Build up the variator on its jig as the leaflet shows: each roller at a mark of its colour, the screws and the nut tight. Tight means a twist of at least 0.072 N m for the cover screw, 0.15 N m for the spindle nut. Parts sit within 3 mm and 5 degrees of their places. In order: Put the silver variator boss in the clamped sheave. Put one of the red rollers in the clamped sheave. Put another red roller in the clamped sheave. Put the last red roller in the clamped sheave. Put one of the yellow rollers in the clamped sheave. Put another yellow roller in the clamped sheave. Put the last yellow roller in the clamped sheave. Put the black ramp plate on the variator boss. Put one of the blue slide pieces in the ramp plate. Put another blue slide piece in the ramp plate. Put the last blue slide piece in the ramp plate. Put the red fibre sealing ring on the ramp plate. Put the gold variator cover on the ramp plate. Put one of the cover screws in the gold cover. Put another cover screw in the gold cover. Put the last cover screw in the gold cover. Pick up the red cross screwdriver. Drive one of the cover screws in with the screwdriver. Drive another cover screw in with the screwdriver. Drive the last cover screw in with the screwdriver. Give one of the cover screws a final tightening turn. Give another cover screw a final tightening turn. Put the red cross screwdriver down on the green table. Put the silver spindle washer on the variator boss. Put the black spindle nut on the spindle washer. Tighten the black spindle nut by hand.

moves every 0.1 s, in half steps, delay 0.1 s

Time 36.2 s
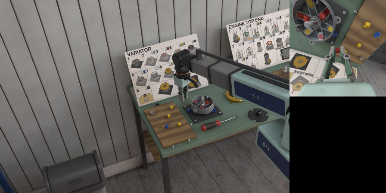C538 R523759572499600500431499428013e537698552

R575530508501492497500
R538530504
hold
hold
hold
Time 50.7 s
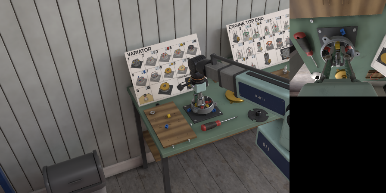C538 R538767568500600500467500595013e550704547

hold
hold
hold
R500500500500500500514
R500500500500500500505
hold
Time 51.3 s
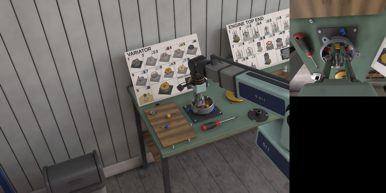C538 R538767568500600500467500595013e550704547

hold
hold
hold
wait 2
R500486500
R495472498500494500500
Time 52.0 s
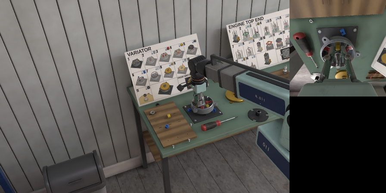C538 R538767568500600500467500595018e550704547

R469466495500472500500
R437470490500442500500
R412484487500410500500
R402498485500390500500
R402510485500378500500
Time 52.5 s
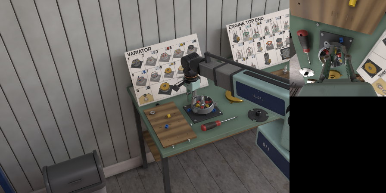C538 R528762567500600500437500577018e543700546

R402516485500372500500
R402522485500372500500
R402526485500376500500
R411530486500398500500
R426528489498424501500
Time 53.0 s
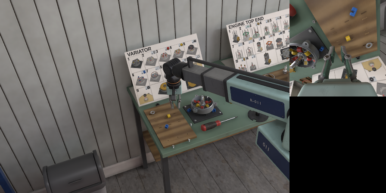C538 R505766563501600500400501490018e520704544

R452520492498456501500
hold
R493504499501494502500
hold
hold
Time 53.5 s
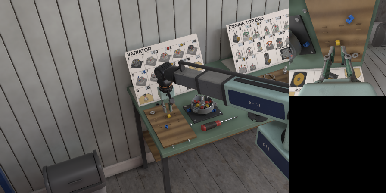C538 R499769562500600500404500471018e515706544

hold
R499514498500494500504
R499528498500488500500
R499534498
R500526500
R500514500
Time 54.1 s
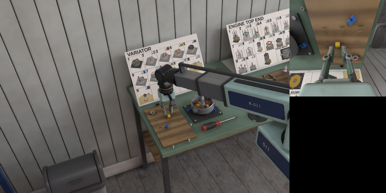C538 R499773562500600500406500466022e515710544

hold
hold
hold
R500500500500500500485
hold
hold
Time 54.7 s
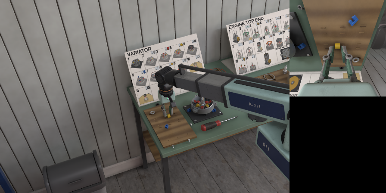C538 R499774562500600500406500466022e515711544

hold
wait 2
R500492500
R504480503500496500500
R523466511500472500500
R545458525500444500500
